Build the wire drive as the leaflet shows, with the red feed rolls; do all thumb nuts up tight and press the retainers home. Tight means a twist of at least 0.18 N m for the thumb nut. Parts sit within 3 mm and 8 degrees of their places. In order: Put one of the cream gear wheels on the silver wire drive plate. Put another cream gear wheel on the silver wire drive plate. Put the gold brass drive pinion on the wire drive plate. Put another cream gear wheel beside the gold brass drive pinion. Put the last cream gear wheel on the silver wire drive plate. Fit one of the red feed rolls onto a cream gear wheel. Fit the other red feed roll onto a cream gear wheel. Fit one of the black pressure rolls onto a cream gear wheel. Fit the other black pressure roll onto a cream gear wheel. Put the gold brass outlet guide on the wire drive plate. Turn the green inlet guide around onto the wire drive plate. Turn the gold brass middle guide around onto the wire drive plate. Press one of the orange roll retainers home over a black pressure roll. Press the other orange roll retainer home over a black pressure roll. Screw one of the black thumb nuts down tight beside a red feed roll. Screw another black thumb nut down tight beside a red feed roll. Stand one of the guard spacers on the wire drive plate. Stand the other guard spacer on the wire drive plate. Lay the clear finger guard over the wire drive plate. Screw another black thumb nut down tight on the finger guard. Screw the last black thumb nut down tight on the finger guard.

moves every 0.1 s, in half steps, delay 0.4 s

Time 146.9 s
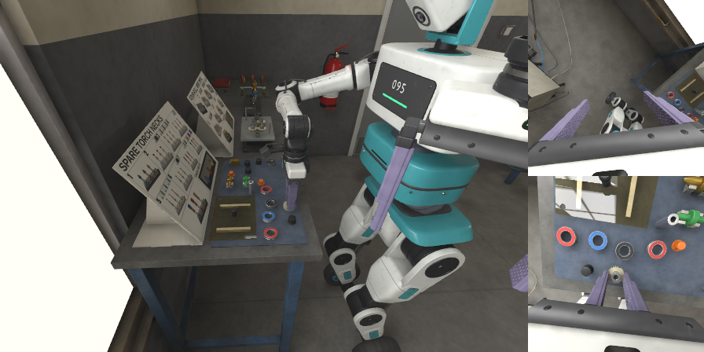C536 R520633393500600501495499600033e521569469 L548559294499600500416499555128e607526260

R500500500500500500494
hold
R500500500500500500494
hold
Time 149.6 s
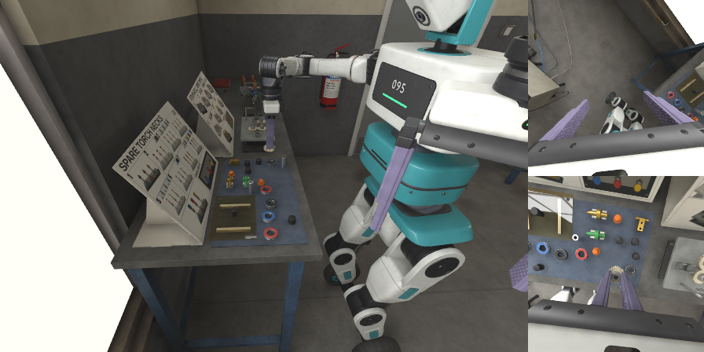C536 R503607446501600501495499600021e539552509 L548559294499600500416499555128e607526260

R472488595
R471486594
R474488594501502502500
R476492597
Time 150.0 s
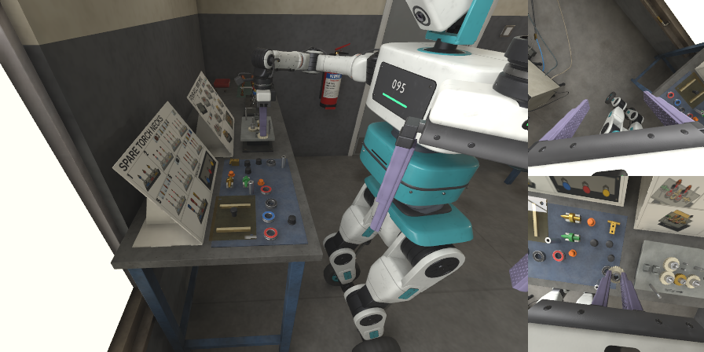C536 R497605467501600501495499600021e549550518 L548559294499600500416499555128e607526260

R480496599501502502500
R483500599501504502500
R486502594
R489502584501504502500e509490505
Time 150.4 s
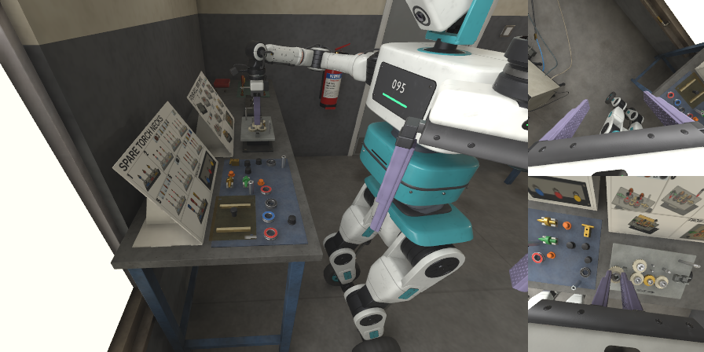C536 R491602487501600501495499600021e556548523 L548559294499600500416499555128e607526260

R490500570
R490500557502502499500
R492504540502502499500
R495510525
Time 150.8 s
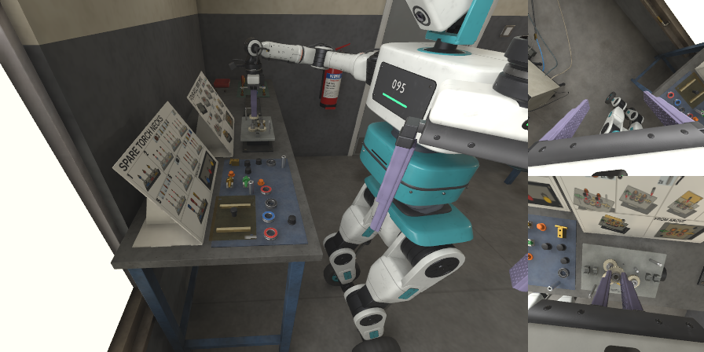C536 R488602508500600501497499600021e560547525 L548559294499600500416499555128e607526260

R497514513
R500512503
R500508500
R500502500
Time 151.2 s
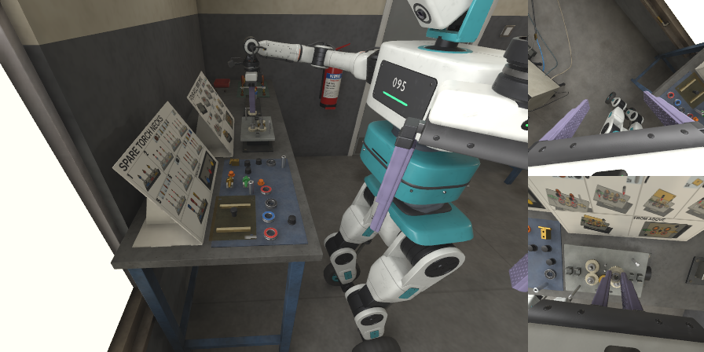C536 R486603519501600501499499600021e560546525 L548559294499600500416499555128e607525259

hold
hold
R500502497
R500508497
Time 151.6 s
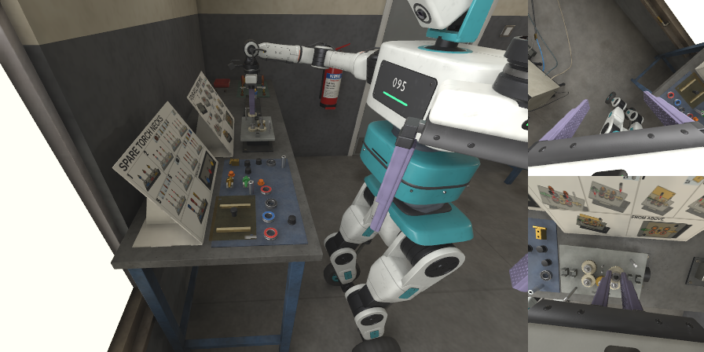C536 R486606520501600501499499600021e560547525 L548559294499600500416499555128e607525259

R500514500
R501516502
R502518499
R502520499
R502522499
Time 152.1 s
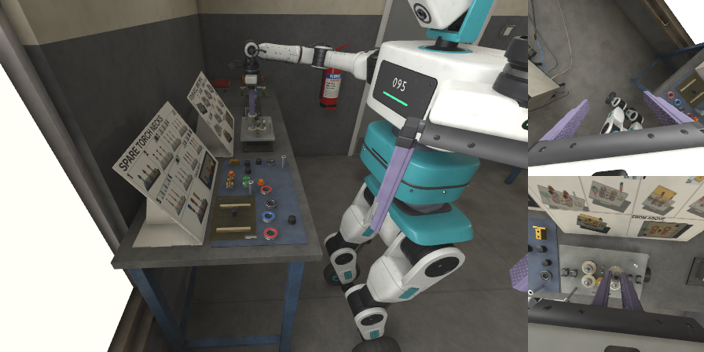C536 R486606520501600501499499600021e560547525 L548559294499600500416499555128e607525259

R500520500
R500520500
R500518500
R500514500
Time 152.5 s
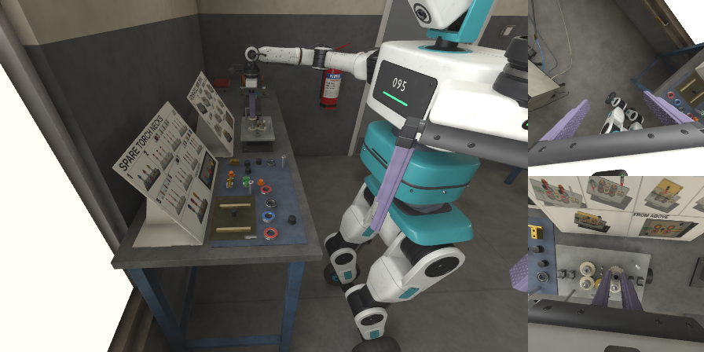C536 R486610520501600501499499600021e560548525 L548559294499600500416499555128e607525260

R500510500
hold
hold
R500502500500500500515
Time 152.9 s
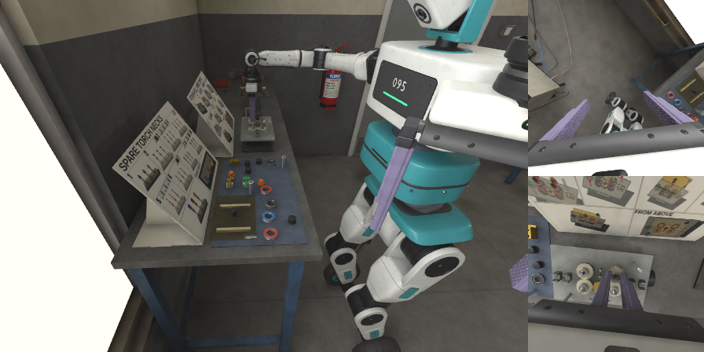C536 R486615520501600501499499600021e561548525 L548559294499600500416499555128e607525259

R500502500500500500509
hold
hold
hold
hold
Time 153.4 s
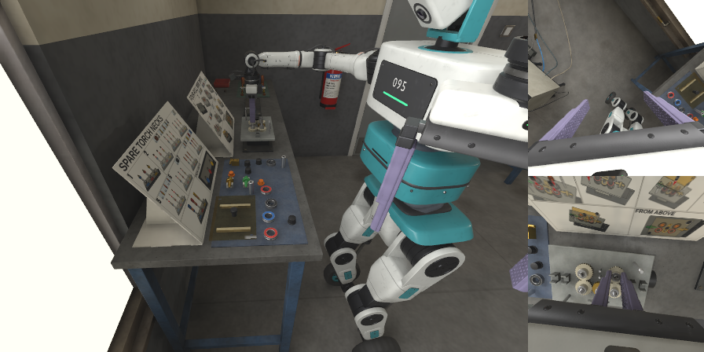C536 R486616520501600501499499600021e561549525 L548559294499600500416499555128e607525259

hold
hold
R500492500
R500484500
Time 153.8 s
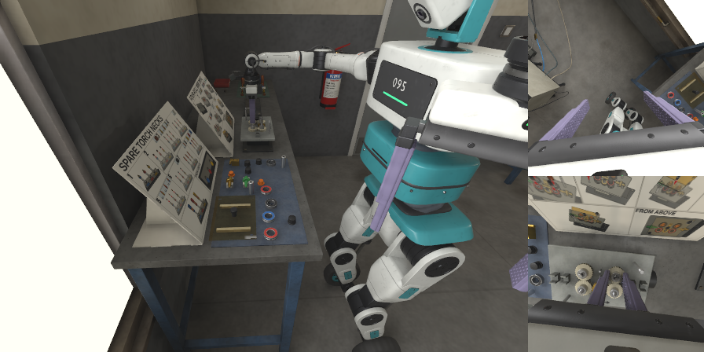C536 R486616520501600501499499600030e561549525 L548559294499600500416499555128e607525259

R500472500
R501462494
R502460477500504500500
R506468457500508500500
R511482434500510500500
R514494419500512500500
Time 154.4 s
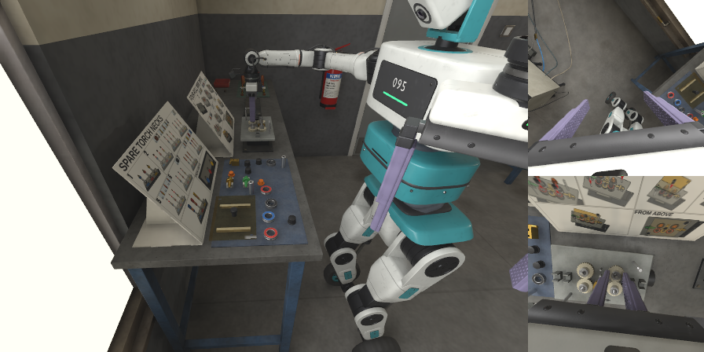C536 R486613520501600501499499600030e561548525 L548559294499600500416499555128e607525259

R516500406500514500500
R516500399499516498504
R514502398499518498500e476502489
R513506399499518498500
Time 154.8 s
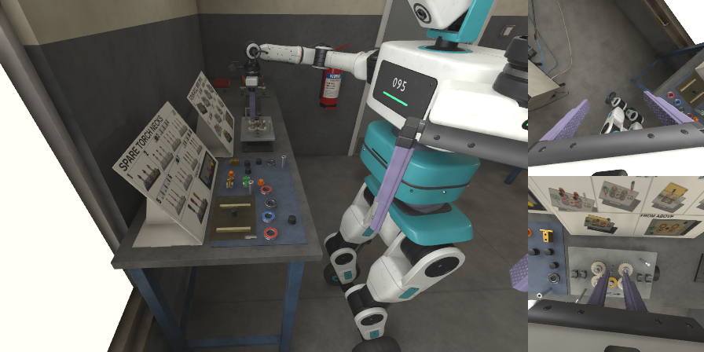C536 R487606511500600502504498600030e561547525 L548559294499600500416499555128e607525260

R513508399497520500500
R513510396497520500500
R512514397500522500500
R511516400500522500505
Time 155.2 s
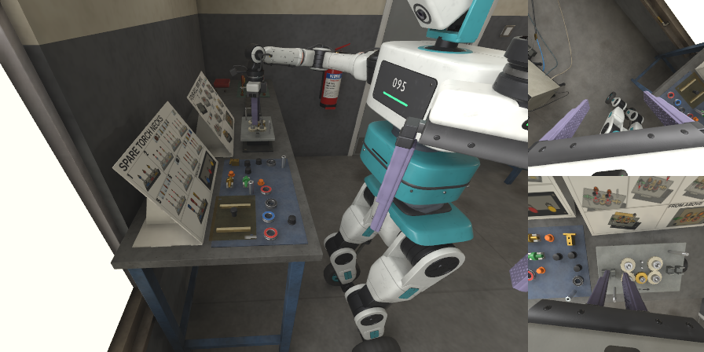C536 R491606490500600502516498599035e557548523 L548559294499600500416499555128e607525260

R510516401499522498500
R510516401497522500503
R510516399498522501500
R510516399500522500503
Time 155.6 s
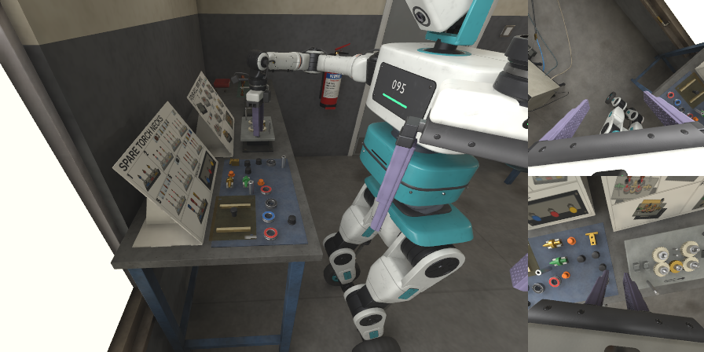C536 R493608468500600502531498595034e549550518 L548559294499600500416499555128e607526260

R513516399500522500500
R514516401500522500500
R513516409498520501500
R512518420497518500504
